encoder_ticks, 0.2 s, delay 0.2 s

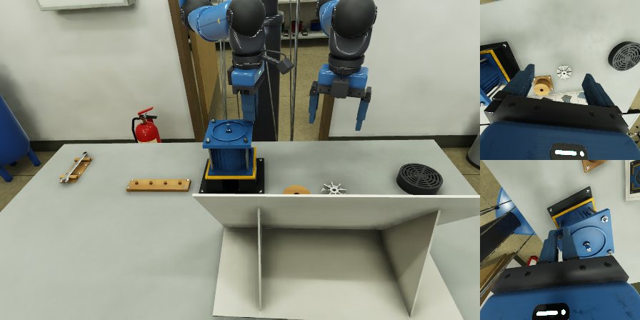R joints -28 7 99 0 -106 134, 428 -28 174, 0 0 -100, 96 -28 0, 14. L joints -7 5 101 0 -105 -13, 460 171 169, 0 0 -100, 34 94 0, 94. Torso joints 840. Camera 1042 -4 525, -78 -7 -63, -5 100 -6
1725,2124,3173,2047,847,3576,14,1972,2100,3192,2049,852,1900,94,840

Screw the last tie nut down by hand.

1720,2119,3179,2048,846,3318,14,1972,2100,3191,2049,852,1900,94,840
